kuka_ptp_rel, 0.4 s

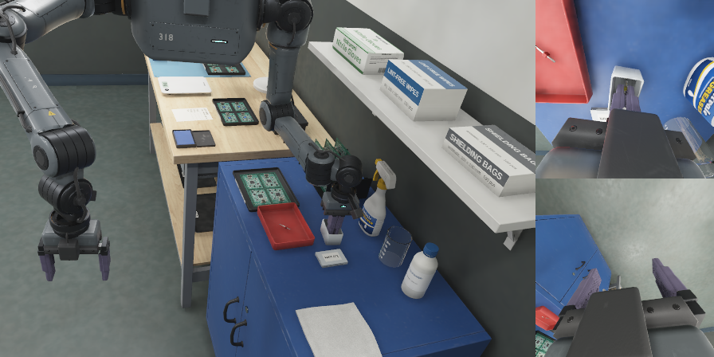R joints 88 27 -113 70 -67 6 135, 575 -223 168, 0 0 -100, 0 -100 0, 94. L joints -13 1 17 105 57 -96 107, 290 417 32, 0 0 -100, -1 100 0, 6. Torso joints 642. Base. Camera 1258 -21 900, -80 18 -57, 13 98 13

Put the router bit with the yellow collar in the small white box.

L: PTP_REL {A1 0.68, A2 -0.97, A3 0.84, A4 -1.04, A5 -0.01, A6 0.96, A7 -0.61}
L: GRIP(20.7)
